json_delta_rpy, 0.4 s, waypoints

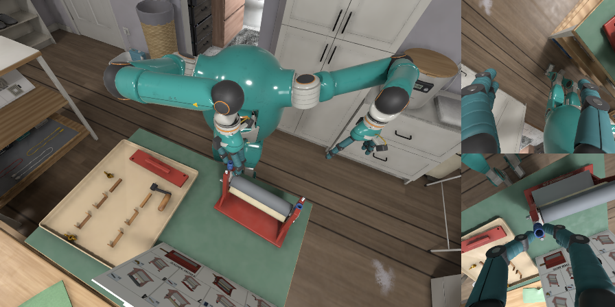R 424 26 245, 1 6 -100, 57 82 6, 22, tips 0 -13 146, 12 15 149, -12 37 147. L 240 420 182, 0 0 -100, 42 -91 0, 126, tips 0 75 145, 12 -74 147, -12 -74 147. Base. Camera 777 82 782, -58 -9 -81, -21 98 5

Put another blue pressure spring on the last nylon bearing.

{"right": {"position": {"x": -0.9, "y": -0.6, "z": -8.0}, "rotation": {"roll": 1.5, "pitch": -0.5, "yaw": 0.0}, "grip": 0.06, "thumb": {"thumb_x": 0.0, "thumb_y": 4.0, "thumb_z": -1.4}, "index": {"index_x": 0.0, "index_y": -5.4, "index_z": -1.7}, "middle": {"middle_x": 0.0, "middle_y": 0.3, "middle_z": 0.0}}, "left": {"rotation": {"roll": 0.1, "pitch": 0.2, "yaw": -0.2}}}
